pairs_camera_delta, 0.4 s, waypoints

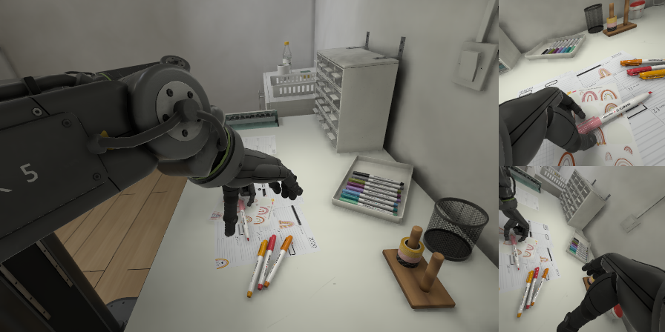R 10 58 348, 14 83 55, 72 -47 52, 81, tips 13 -10 103, 18 89 104, 3 90 105, -11 90 102, -24 88 86. L -21 104 696, 1 99 16, -99 3 -14, 17, tips 13 -18 105, 13 -59 105, 5 -37 62, -8 -34 56, -18 -33 50. Camera 1198, -10 -85 -51

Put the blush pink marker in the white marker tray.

R: position x=+0 y=+0 z=+0 | L: position x=-1 y=+0 z=+0 rotation rx=+0.6 ry=+2.2 rz=-3.8 grip=-9 thumb thumb_x=+0 thumb_y=-7 thumb_z=+0 index index_x=+0 index_y=+6 index_z=+1 middle middle_x=+0 middle_y=+1 middle_z=+0 ring ring_x=+0 ring_y=+1 ring_z=-1 little little_x=+0 little_y=+1 little_z=+0
